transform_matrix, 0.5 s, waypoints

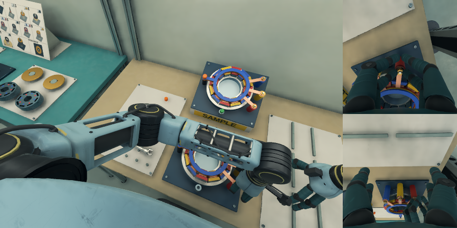R 351 -291 987, 0 26 -97, -100 1 0, 112, tips 19 -66 132, 19 66 131, -19 66 131, -19 -66 131. L 287 -155 967, -3 -7 -100, -92 39 0, 1, tips 19 10 130, 19 -7 129, -19 -12 130, -19 13 130. Base. Camera 118 23 1531, 51 21 -83, 38 -93 0
right matrix: -0.010 -1.000 0.001 0.351 -0.966 0.010 0.256 -0.291 -0.256 0.001 -0.967 0.987; gripper: 0.112; thumb: 0.019 -0.066 0.132; index: 0.019 0.066 0.131; middle: -0.019 0.066 0.131; ring: -0.019 -0.066 0.131
left matrix: -0.387 -0.922 -0.031 0.287 -0.919 0.388 -0.074 -0.155 0.080 0.000 -0.997 0.967; gripper: 0.001; thumb: 0.019 0.010 0.130; index: 0.019 -0.007 0.129; middle: -0.019 -0.012 0.130; ring: -0.019 0.013 0.130
base: 0.000 0.000 0.000

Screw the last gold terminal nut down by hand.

right matrix: -0.010 -1.000 0.001 0.351 -0.967 0.010 0.256 -0.290 -0.256 0.002 -0.967 0.987; index: 0.019 0.066 0.132; middle: -0.019 0.066 0.132; ring: -0.019 -0.067 0.131
left matrix: -0.755 -0.652 -0.066 0.281 -0.650 0.758 -0.056 -0.150 0.086 0.001 -0.996 0.965; index: 0.019 -0.007 0.128; middle: -0.019 -0.007 0.129; ring: -0.019 0.008 0.129
